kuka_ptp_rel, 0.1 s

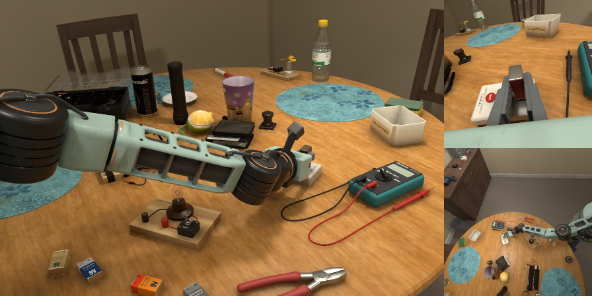R joints 14 108 -73 46 7 -40 -111, 797 -486 804, 91 -34 -25, -35 -94 0, 16. Torso joints 188. Camera -15 -540 1244, 85 26 -46, 27 -96 -6

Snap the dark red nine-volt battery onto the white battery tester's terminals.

PTP_REL {A1 0.03, A2 0.02, A3 -0.03, A4 -0.05, A5 0.01, A6 0.02, A7 0.02}
GRIP(0.0)
